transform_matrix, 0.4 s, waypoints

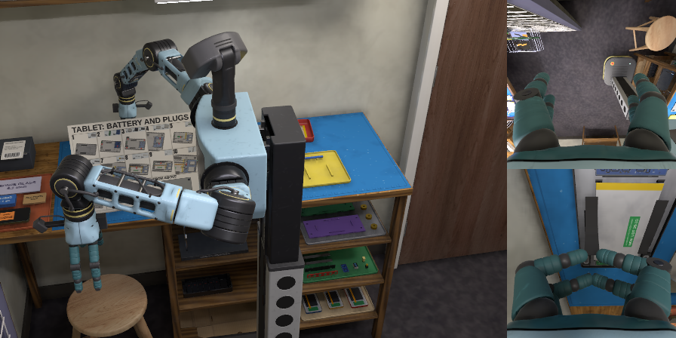R 344 -676 921, 5 1 -100, -3 100 0, 9, tips 19 -12 109, 19 13 109, -19 6 107, -19 -5 107. L 387 409 1290, 0 0 -100, 0 -100 0, 112, tips 19 66 131, 19 -66 131, -19 -66 131, -19 66 131. Base. Camera 207 1409 2227, -13 -80 -59, -99 16 1
right matrix: -0.998 -0.025 0.052 0.344 -0.025 1.000 0.006 -0.676 -0.052 0.005 -0.999 0.921; gripper: 0.009; thumb: 0.019 -0.012 0.109; index: 0.019 0.013 0.109; middle: -0.019 0.006 0.107; ring: -0.019 -0.005 0.107
left matrix: 1.000 0.000 -0.002 0.387 0.000 -1.000 0.000 0.409 -0.002 0.000 -1.000 1.290; gripper: 0.112; thumb: 0.019 0.066 0.131; index: 0.019 -0.066 0.131; middle: -0.019 -0.066 0.131; ring: -0.019 0.066 0.131
base: 0.000 0.000 0.000

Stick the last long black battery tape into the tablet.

right matrix: -0.998 -0.025 0.055 0.346 -0.025 1.000 -0.001 -0.676 -0.055 -0.003 -0.998 0.920; gripper: 0.000; thumb: 0.019 -0.006 0.105; index: 0.019 0.004 0.103; middle: -0.019 0.000 0.103; ring: -0.019 0.001 0.103
left matrix: 1.000 0.000 -0.001 0.387 0.000 -1.000 -0.001 0.409 -0.001 0.001 -1.000 1.289
